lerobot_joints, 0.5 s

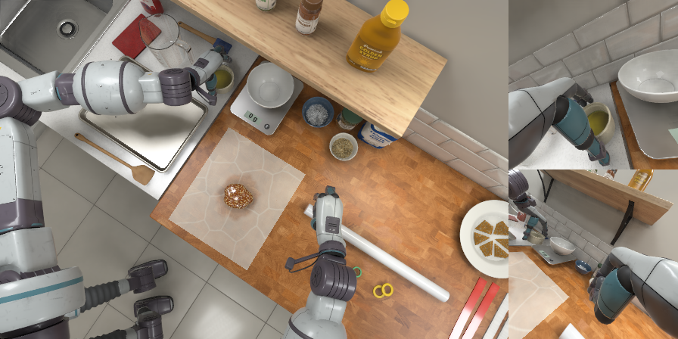R joints 121 12 -81 74 99 -38 -10, 848 280 1035, 9 40 -91, 37 84 40, 0, tips 30 54 100, 26 59 153, 8 55 93. L joints -41 85 75 106 49 -70 79, 640 738 937, 18 3 -98, -51 -85 -12, 113, tips 21 9 153, 30 -125 155, 6 -125 154. Torso joints 342. Camera 655 259 1988, 3 15 -99, 98 -20 0
{"right_j1.pos": 121.3, "right_j2.pos": 12.5, "right_j3.pos": -81.3, "right_j4.pos": 74.2, "right_j5.pos": 98.7, "right_j6.pos": -37.6, "right_j7.pos": -10.1, "right_grip.pos": 0, "right_thumb_x.pos": 29.8, "right_thumb_y.pos": 53.7, "right_thumb_z.pos": 100.1, "right_index_x.pos": 26.0, "right_index_y.pos": 59.3, "right_index_z.pos": 153.4, "right_middle_x.pos": 8.3, "right_middle_y.pos": 54.6, "right_middle_z.pos": 93.2, "left_j1.pos": -41.5, "left_j2.pos": 84.8, "left_j3.pos": 75.1, "left_j4.pos": 105.7, "left_j5.pos": 48.6, "left_j6.pos": -70.4, "left_j7.pos": 78.8, "left_grip.pos": 95, "left_thumb_x.pos": 21.2, "left_thumb_y.pos": 9.0, "left_thumb_z.pos": 153.2, "left_index_x.pos": 30.1, "left_index_y.pos": -124.8, "left_index_z.pos": 155.0, "left_middle_x.pos": 6.2, "left_middle_y.pos": -124.9, "left_middle_z.pos": 154.3, "t1.pos": 341.8}

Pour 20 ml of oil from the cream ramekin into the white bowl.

{"right_j1.pos": 121.3, "right_j2.pos": 12.5, "right_j3.pos": -81.3, "right_j4.pos": 74.2, "right_j5.pos": 98.7, "right_j6.pos": -37.6, "right_j7.pos": -10.1, "right_grip.pos": 0, "right_thumb_x.pos": 29.9, "right_thumb_y.pos": 54.6, "right_thumb_z.pos": 99.9, "right_index_x.pos": 25.8, "right_index_y.pos": 60.4, "right_index_z.pos": 153.5, "right_middle_x.pos": 8.3, "right_middle_y.pos": 54.6, "right_middle_z.pos": 93.1, "left_j1.pos": -41.6, "left_j2.pos": 84.8, "left_j3.pos": 74.9, "left_j4.pos": 105.8, "left_j5.pos": 48.4, "left_j6.pos": -70.1, "left_j7.pos": 79.1, "left_grip.pos": 88, "left_thumb_x.pos": 21.2, "left_thumb_y.pos": 5.0, "left_thumb_z.pos": 153.2, "left_index_x.pos": 30.1, "left_index_y.pos": -120.8, "left_index_z.pos": 155.0, "left_middle_x.pos": 6.2, "left_middle_y.pos": -119.9, "left_middle_z.pos": 154.3, "t1.pos": 341.8}
